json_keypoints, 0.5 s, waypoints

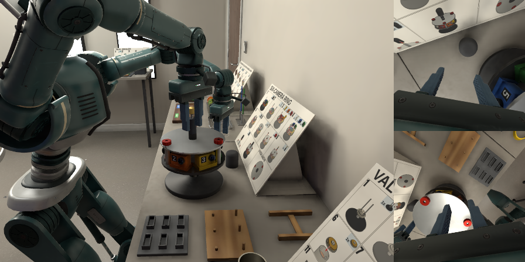R 417 -114 261, 0 1 -100, -71 -70 0, 36. L 524 152 119, -1 0 -100, -51 -86 1, 62. Base. Camera 424 -774 505, 1 93 -37, 100 -2 -2
{"right": {"points": [417.4, -114.2, 380.9, 437.0, -94.0, 261.0, 397.5, -133.1, 260.9]}, "left": {"points": [525.2, 152.2, 239.4, 503.2, 116.8, 119.7, 544.9, 187.6, 119.2]}, "base": [0.0, 0.0, 0.000]}

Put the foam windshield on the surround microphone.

{"right": {"points": [418.2, -199.2, 321.4, 437.7, -179.5, 201.4, 398.2, -218.6, 201.4]}, "left": {"points": [562.0, 117.4, 207.4, 541.2, 81.6, 87.5, 582.9, 152.4, 87.3]}, "base": [0.1, 0.0, 0.000]}
